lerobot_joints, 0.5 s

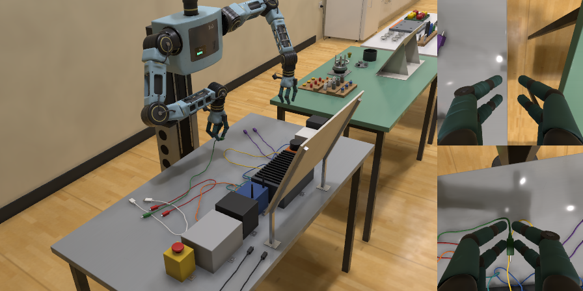R joints 15 34 -71 126 29 -98 -7, 217 -76 114, -6 0 -100, 12 99 -1, 6, tips 19 -12 129, 19 10 129, -19 13 131, -19 -13 131. L joints -32 100 -16 115 74 -43 -56, 297 419 121, 0 0 -100, 0 100 0, 24, tips 19 20 131, 19 -20 131, -19 -21 131, -19 21 131. Torso joints 863. Base. Camera 1325 -1434 1051, -55 68 -49, 79 61 -6
{"right_j1.pos": 15.3, "right_j2.pos": 34.3, "right_j3.pos": -70.9, "right_j4.pos": 126.1, "right_j5.pos": 28.9, "right_j6.pos": -98.1, "right_j7.pos": -6.7, "right_grip.pos": 5, "right_thumb_x.pos": 19.0, "right_thumb_y.pos": -12.0, "right_thumb_z.pos": 129.2, "right_index_x.pos": 18.6, "right_index_y.pos": 9.9, "right_index_z.pos": 128.7, "right_middle_x.pos": -18.6, "right_middle_y.pos": 12.9, "right_middle_z.pos": 131.1, "right_ring_x.pos": -18.6, "right_ring_y.pos": -12.6, "right_ring_z.pos": 130.9, "left_j1.pos": -31.9, "left_j2.pos": 99.7, "left_j3.pos": -16.2, "left_j4.pos": 115.3, "left_j5.pos": 74.0, "left_j6.pos": -43.1, "left_j7.pos": -55.9, "left_grip.pos": 22, "left_thumb_x.pos": 18.6, "left_thumb_y.pos": 20.4, "left_thumb_z.pos": 131.3, "left_index_x.pos": 18.6, "left_index_y.pos": -20.1, "left_index_z.pos": 130.7, "left_middle_x.pos": -18.6, "left_middle_y.pos": -20.5, "left_middle_z.pos": 131.0, "left_ring_x.pos": -18.6, "left_ring_y.pos": 20.9, "left_ring_z.pos": 131.2, "t1.pos": 863.5, "forward.pos": 0.0, "left.pos": 0.0, "turn_left.pos": 0.0}

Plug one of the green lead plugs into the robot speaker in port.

{"right_j1.pos": 26.7, "right_j2.pos": 15.2, "right_j3.pos": -93.1, "right_j4.pos": 109.6, "right_j5.pos": 31.9, "right_j6.pos": -99.5, "right_j7.pos": -48.3, "right_grip.pos": 0, "right_thumb_x.pos": 19.1, "right_thumb_y.pos": 7.9, "right_thumb_z.pos": 119.2, "right_index_x.pos": 18.6, "right_index_y.pos": -16.5, "right_index_z.pos": 111.9, "right_middle_x.pos": -18.6, "right_middle_y.pos": -19.5, "right_middle_z.pos": 110.7, "right_ring_x.pos": -18.6, "right_ring_y.pos": 20.1, "right_ring_z.pos": 111.5, "left_j1.pos": -31.9, "left_j2.pos": 99.7, "left_j3.pos": -16.2, "left_j4.pos": 115.4, "left_j5.pos": 74.0, "left_j6.pos": -43.0, "left_j7.pos": -55.9, "left_grip.pos": 22, "left_thumb_x.pos": 18.6, "left_thumb_y.pos": 21.0, "left_thumb_z.pos": 131.3, "left_index_x.pos": 18.6, "left_index_y.pos": -20.2, "left_index_z.pos": 130.8, "left_middle_x.pos": -18.6, "left_middle_y.pos": -21.3, "left_middle_z.pos": 131.4, "left_ring_x.pos": -18.6, "left_ring_y.pos": 21.1, "left_ring_z.pos": 131.0, "t1.pos": 863.5, "forward.pos": 0.0, "left.pos": 0.0, "turn_left.pos": 0.0}
